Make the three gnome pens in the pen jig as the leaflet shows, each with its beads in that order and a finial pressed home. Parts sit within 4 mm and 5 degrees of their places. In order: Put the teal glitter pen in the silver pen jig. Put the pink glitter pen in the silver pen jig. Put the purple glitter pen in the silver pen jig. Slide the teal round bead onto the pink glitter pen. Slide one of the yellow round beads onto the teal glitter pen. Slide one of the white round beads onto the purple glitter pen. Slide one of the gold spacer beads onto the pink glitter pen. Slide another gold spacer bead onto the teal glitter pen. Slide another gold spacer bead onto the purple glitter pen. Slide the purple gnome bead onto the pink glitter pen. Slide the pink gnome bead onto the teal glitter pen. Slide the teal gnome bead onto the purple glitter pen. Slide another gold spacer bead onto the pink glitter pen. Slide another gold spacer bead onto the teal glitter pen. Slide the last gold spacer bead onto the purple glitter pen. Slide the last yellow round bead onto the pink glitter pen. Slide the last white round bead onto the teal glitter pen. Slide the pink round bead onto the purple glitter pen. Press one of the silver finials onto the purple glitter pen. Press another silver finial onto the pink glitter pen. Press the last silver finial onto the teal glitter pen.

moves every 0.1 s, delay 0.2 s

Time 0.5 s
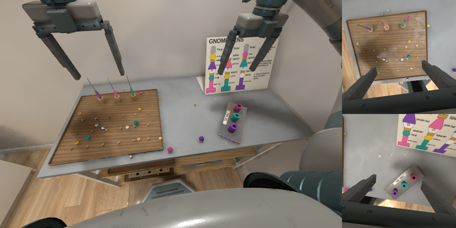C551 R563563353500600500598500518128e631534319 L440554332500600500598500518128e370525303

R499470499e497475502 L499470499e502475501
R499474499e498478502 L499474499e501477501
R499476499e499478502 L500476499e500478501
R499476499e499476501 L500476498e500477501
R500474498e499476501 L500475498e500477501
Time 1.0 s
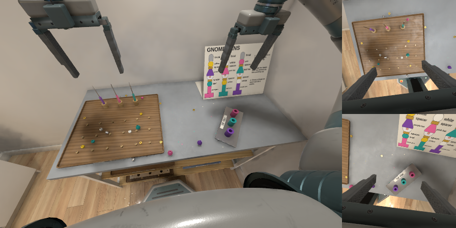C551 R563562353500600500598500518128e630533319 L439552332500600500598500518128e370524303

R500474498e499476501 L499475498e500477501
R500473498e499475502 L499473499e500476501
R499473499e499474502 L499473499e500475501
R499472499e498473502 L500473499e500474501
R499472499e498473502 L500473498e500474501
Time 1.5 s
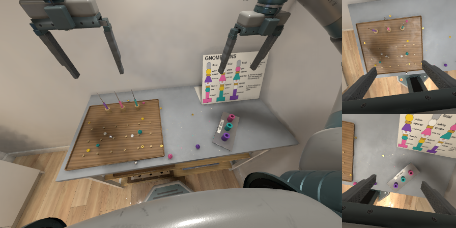C551 R563562353500600500598500518128e630535319 L440553332500600500598500518128e370525303

R499473499e499474501 L499473498e500475500
R499477498e499477501 L499476498e500478501
R499483498e500481500 L499483499e499482501
R500490499 L500490499
R500495499
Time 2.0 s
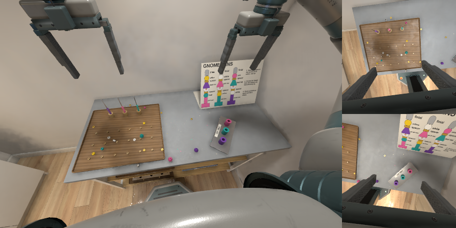C551 R563563353500600500598500518128e631534319 L440553332500600500598500518128e370524303

L499499499
hold
hold
hold
B500502500
B499508501
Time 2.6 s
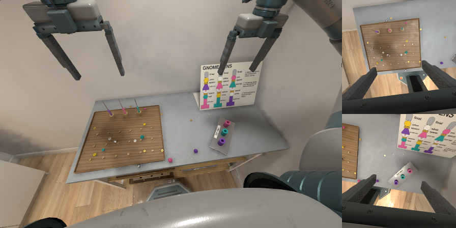C551 R563563353500600500598500518128e631534318 L440554332500600500598500518128e370525302

B497518503
B495529505
B494540506
B492548508
B491555509
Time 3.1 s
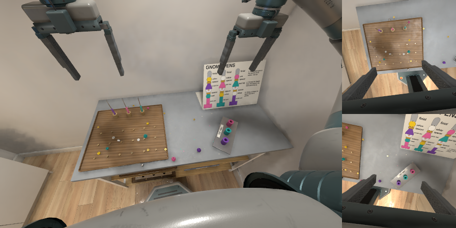C551 R562563352500600500598500518128e629533318 L439554332499600500598501518128e368525301

B490560510
B490563510
B490564510
B490564510
B490562510
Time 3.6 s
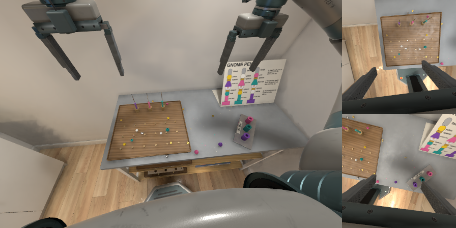C551 R563563353500600500598500518128e627534318 L439554332500600500598500518128e366525301

B490558510
B492552509
B493544507
B494535506
B496525504
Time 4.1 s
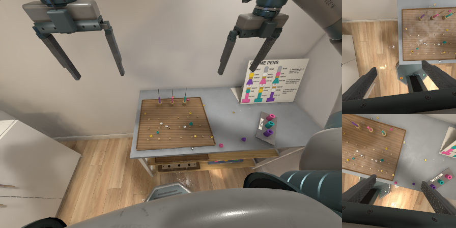C551 R563563353500600500598500518128e632534319 L440554332500600500598500518128e371525303

B498515502
hold
hold
hold
hold
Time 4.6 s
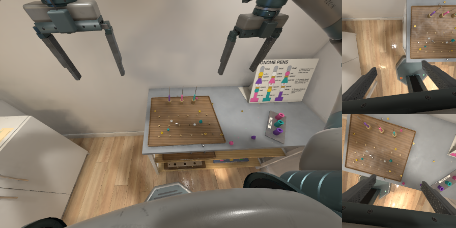C551 R563563353500600500598500518128e631534319 L440554332500600500598500518128e370525303

hold
hold
hold
hold
hold
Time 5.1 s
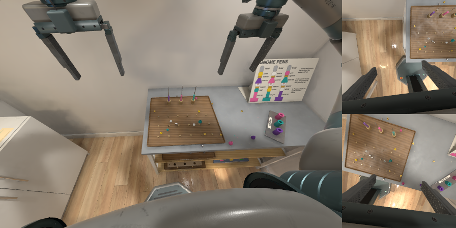C551 R563563353500600500598500518128e631534319 L440554332500600500598500518128e370525302

R497504504500503500500e498497502 L494499498e496499496
R492511511500506500500e496494503 L486499497e489496489
R487521522500512500500e492489505 L472499495e478491477
R482529531500517500460e487487509 L460499494e471487466
R479534537501520500460e482493515 L452499492e467485458
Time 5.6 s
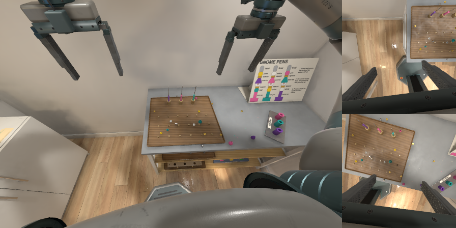C551 R561566355500600499599500513128e629532319 L436554332500600500598500518128e366523298

R477537540501521500460e477503521 L452499492e469486457
R477538541501521500460e474510524 L462499494e477490466
R478539542501522500460 L474500496e486494478
R479538543501522500488 L487500497
R479538542501522500500
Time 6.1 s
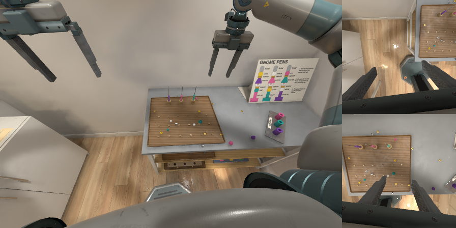C551 R553582373500600499598500482046e620532328 L418554330500600500598500518128e354518282

R478539540502521500500
R478540537502520500500
R482540530502517500500
R486539522501513500500
R490540516501509501500
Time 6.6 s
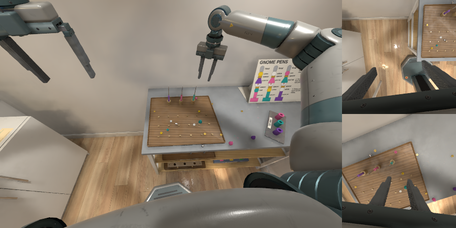C551 R543600391501600499587499451045e607539338 L416554329500600500598500518128e353517280

R493542512501506501500
R496544507501504500500
R498544503
R499543500 L500499499
R500541499e495519502
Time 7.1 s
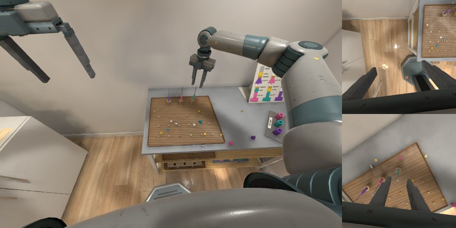C551 R539620398500600499580499440045e602549341 L416554329500600500598500518128e353517280

R500535499
R501527500
R500515500
hold
R500500499
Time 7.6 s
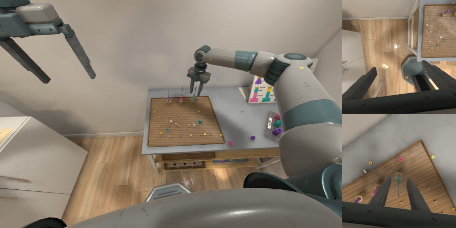C551 R539637398501600500580499440045e601557341 L416555329500600500598500518128e353518280

hold
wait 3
R500498498 L501498498
hold
hold
hold
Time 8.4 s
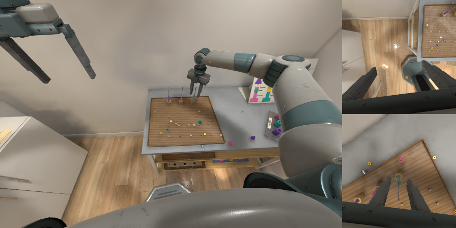C551 R539638398500600500580500440045e601557341 L416555329500600500598500518128e353518280

hold
R500502499500500500478
R500506499
R500510499
R500510500
R500507500
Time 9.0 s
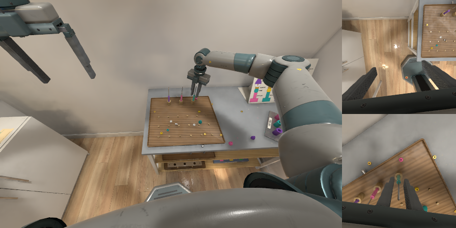C551 R539639398500600500580499440023e601558341 L416555329500600500598500518128e353518280

hold
hold
R500499498500500500477
hold
hold
